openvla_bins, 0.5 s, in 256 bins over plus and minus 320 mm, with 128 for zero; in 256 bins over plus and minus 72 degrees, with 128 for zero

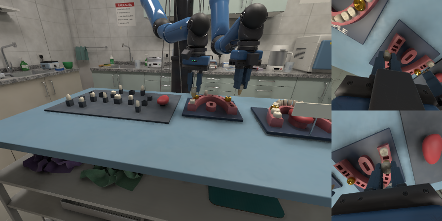R 115 -89 617, 0 92 38, -92 -15 36, 23. L 283 -96 581, 0 92 38, -98 7 -17, 18. Base. Camera 1151, 0 -92 -38

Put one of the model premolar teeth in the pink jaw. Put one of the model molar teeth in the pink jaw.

128 135 131 128 128 128 0 128 128 128 128 128 128 0 128 128 128
